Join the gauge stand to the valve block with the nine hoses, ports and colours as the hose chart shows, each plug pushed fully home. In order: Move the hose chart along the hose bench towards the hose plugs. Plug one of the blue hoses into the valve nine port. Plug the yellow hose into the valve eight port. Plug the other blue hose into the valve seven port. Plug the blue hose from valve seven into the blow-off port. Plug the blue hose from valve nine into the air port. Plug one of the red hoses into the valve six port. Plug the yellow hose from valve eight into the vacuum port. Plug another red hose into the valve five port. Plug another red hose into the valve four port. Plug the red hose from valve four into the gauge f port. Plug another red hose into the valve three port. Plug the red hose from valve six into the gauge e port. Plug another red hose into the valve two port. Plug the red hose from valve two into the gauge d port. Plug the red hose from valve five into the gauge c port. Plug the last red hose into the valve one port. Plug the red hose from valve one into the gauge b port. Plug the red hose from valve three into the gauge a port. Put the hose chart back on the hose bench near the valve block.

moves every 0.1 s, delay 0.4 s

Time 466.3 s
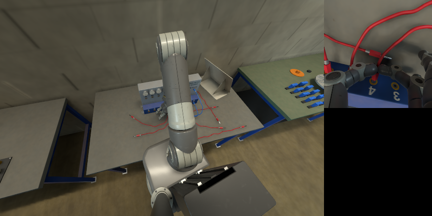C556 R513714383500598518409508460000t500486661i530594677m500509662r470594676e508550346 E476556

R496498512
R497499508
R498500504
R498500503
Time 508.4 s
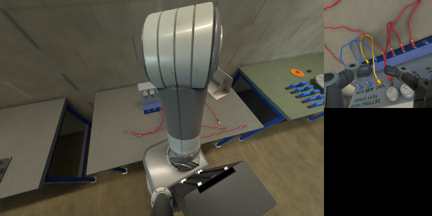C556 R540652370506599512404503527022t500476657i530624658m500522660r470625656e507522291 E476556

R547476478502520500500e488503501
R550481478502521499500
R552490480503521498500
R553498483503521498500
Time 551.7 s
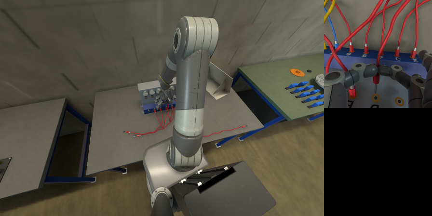C556 R511686390509599508404511475000t500487658i530594676m500509660r470594677e522536331 E476556

R498499507500499500500t500514491m500478486
R499499505501498500500t500513492m500480487
R499498504503498500500t500512492m500481488
R499494502508496501500
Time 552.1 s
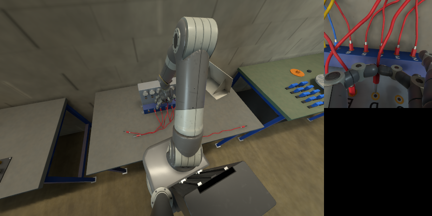C556 R510686391509599508404511475000t500487658i530595676m500509660r470594677e522537332 E476556

R498491501512492503500t500511493m500482489
R499492500514490504500
R500494502515491504500
R498496504512493503500
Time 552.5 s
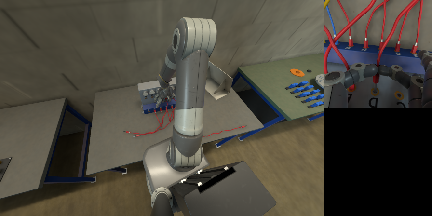C556 R510686394509599510404511474000t500487659i530594677m500509660r470594677e521537332 E476556

R497497505508495502500m500483490
R497498509
R496498514
R495498517
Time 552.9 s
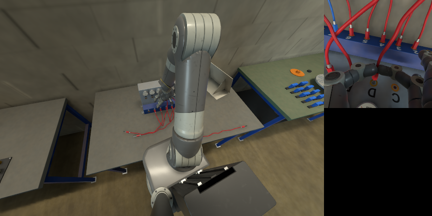C556 R509683395502596529408513464000t500486660i530594677m500509661r470594677e519532325 E476556

R495498517
R494497518
R495498516
R495496512
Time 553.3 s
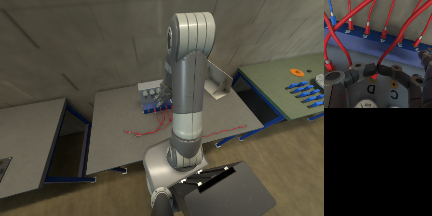C556 R509683397499594535409513461000t500486660i530594677m500509660r470594677e517532325 E476556

R495496512
R496497508
R498498503
hold
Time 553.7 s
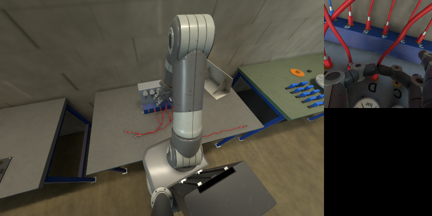C556 R508684400499594534409513462000t500486660i530594677m500509660r470594677e518534327 E476556

R498498503501499500500
hold
hold
Rt500510492i500503498m500485491r500503498
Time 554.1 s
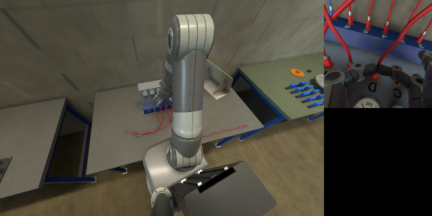C556 R508684400499594535409514461000t500486660i530594677m500509660r470594677e517533327 E476556

Rt500504495i500515492m500494495r500515492
Rt500497498i500517491m500504499r500522488
Rt500495498i500525483m500508500r500520488
Ri500519486m500509501r500516489
Rt500496499r500507494
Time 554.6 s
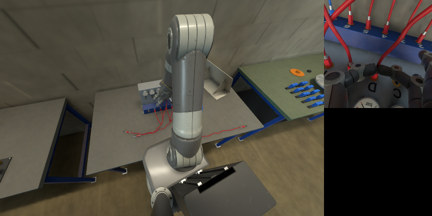C556 R508684400499593535409514461000t500486660i530595676m500509660r470595676e517533327 E476556

Rt500496500m500502500
Rr500505496
R500497502
R500496501r500505496
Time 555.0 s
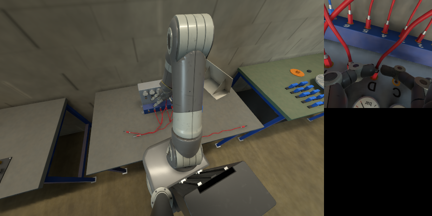C556 R508683400499593536409514461010t500482658i530622659m500516660r470617664e517533327 E476556

R500494499t500499501r500505496
R501490496t500501501
R497487491499500500500
R491486486498501500500
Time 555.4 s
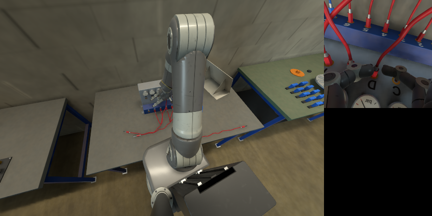C556 R508682401498593537409514461014t500480657i530625657m500517660r470621661e517533326 E476556

R484482481497500500500t500496500m500505500r500502498
R476475478496498500500
R471467476496494500500
R467463474495488500500
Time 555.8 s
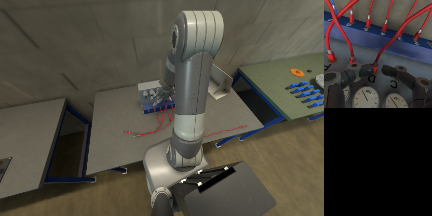C556 R507678398499593536409514461014t500480658i530625657m500517660r470623659e520531322 E476556

R465467472494481500500r500503497
R463478471494475500500
R463492471495472500500
R463505470495472500500
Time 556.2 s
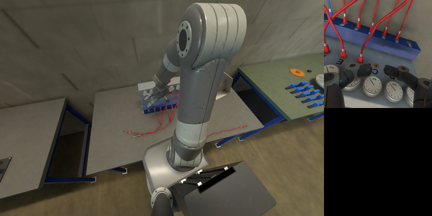C556 R496665388497595531412512454022t500476658i530625657m500522660r470623659e522525309 E476556

R464514469496472499500
R465521469496472499500
R465526468496473499500
R466530468497475499500
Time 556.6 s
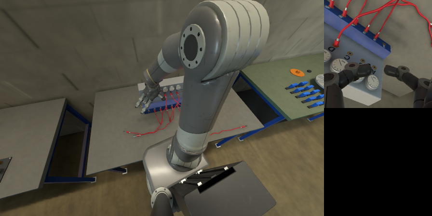C556 R480658375488597521435509424023t500476658i530625657m500522660r470622659e522522298 E476556

R468533467497477498500
R472537465496480497500
R476540465495484496500
R480540465496486496500
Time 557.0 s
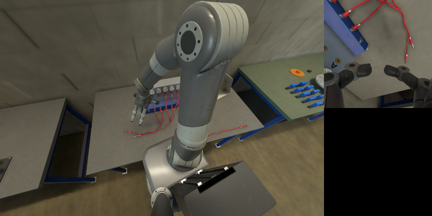C556 R464668360484598510472505404023t500476658i530625657m500522660r470622659e521524306 E476556

R484539467497486495500
R486536469498487495500
R487531474499488495500
R490525479500490495500
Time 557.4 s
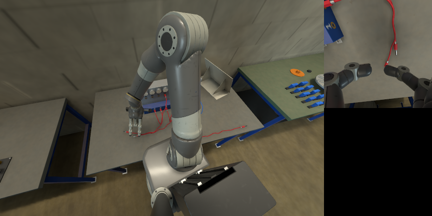C556 R452685345488599500501500400023t500476658i530625657m500522660r470622659e512532322 E476556

R492519484500493496500
R494513489500495497500
R497508493500497498500
hold
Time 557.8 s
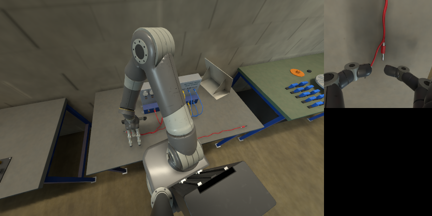C556 R447700332497600495520496402023t500476658i530625657m500522660r470622659e494541330 E476556

hold
hold
R500500500
R499502500t500501499m500499499r500502498
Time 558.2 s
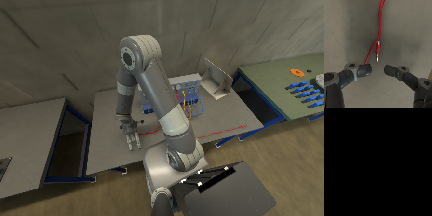C556 R445706327501600495526495404023t500476658i530625657m500522660r470622659e484546330 E476556

R499507500500501500500t500506497i500498502m500491496r500500499
R500513501500503500500t500502499i500499500m500498499r500502498
R500519501500504500500t500507498i500498502m500490496r500501499
R499522500500504500500t500499501i500501499m500501501r500505495
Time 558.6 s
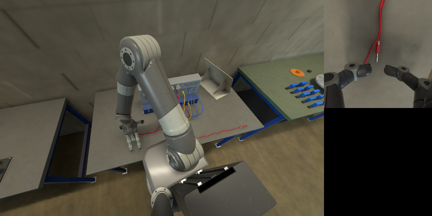C556 R444706328501600495526495404023t500476658i530625657m500522660r470622659e484546330 E476556

R500522499t500504499i500501499m500493498r500502498
R500520499500501500500t500499501i500503497m500504503r500505496
R500517499t500499501i500504497r500503497
R500513499
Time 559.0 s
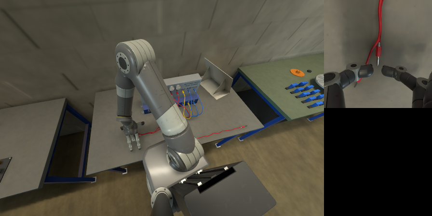C556 R444712328501600495522495403012t500480656i530621660m500515657r470620662e479550332 E476556

R501509500t500499501i500503497r500505496
R500506500r500503497
Rt500504502m500495501r500506494
Rm500495500
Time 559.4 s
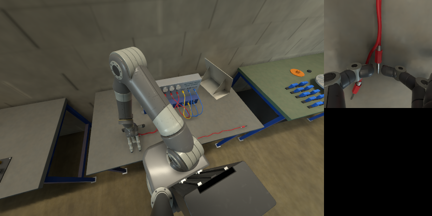C556 R444721327501600495520494402014t500480657i530623659m500517659r470620661e472556333 E476556

R501504498t500498502m500495500
Rm500495500
Rm500495500
Rm500495500
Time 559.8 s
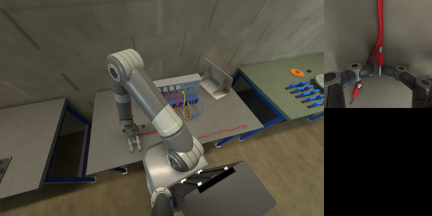C556 R444722328501600496520496402011t500482656i530624657m500516660r470619662e469558332 E476556

Rm500495500
Rm500495500
Rm500495500
Rt500501502m500496498
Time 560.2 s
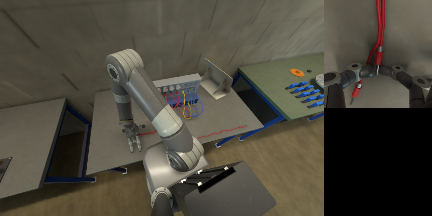C556 R444722328501600496520496402006t500481655i530624657m500510660r470619662e469558332 E476556

Rt500510498i500495504m500484489r500503498
Rt500518492i500493506m500473478r500499501
R501503498t500521489i500493506m500470475r500495504
R501500498t500521488i500492506m500470475r500492506
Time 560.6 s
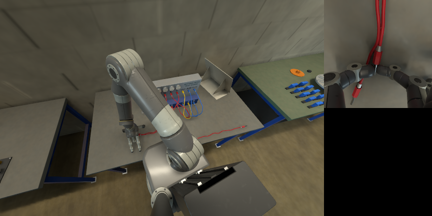C556 R444722328501600496520496402001t500481655i530624657m500506661r470619662e469558331 E476556

R501496498t500521488i500492506m500469474r500492506
R501491499t500521487i500492506m500468473r500493505
R501488500t500522487i500492505r500493505
R500487500i500492505m500467472
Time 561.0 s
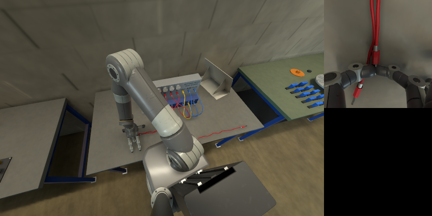C556 R444722328501600496520496402000t500483656i530618663m500504659r470617664e469557331 E476556

R500487500t500522486i500492505r500497502
R500490500i500492505m500467471r500500499
R500494500
R500497500r500499500
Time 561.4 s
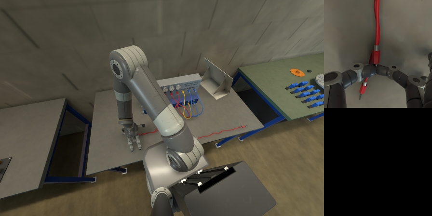C556 R444718327501600495521495402000t500484657i530608669m500504661r470609670e472555332 E476556

Rr500494503
Rr500492505
hold
R501500499t500519487i500499500m500469474r500494503
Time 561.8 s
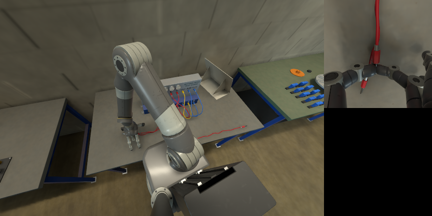C556 R444714327501600495520495402000t500484658i530600675m500504661r470607670e476552332 E476556

R505500496500498500500t500516489i500498501m500473479r500497501
R509501492500497500500t500513492i500497501m500478484r500497501
R513502488500496500500t500510494i500496502m500483488r500496501
R516504486500495500500t500507496i500497501m500487492
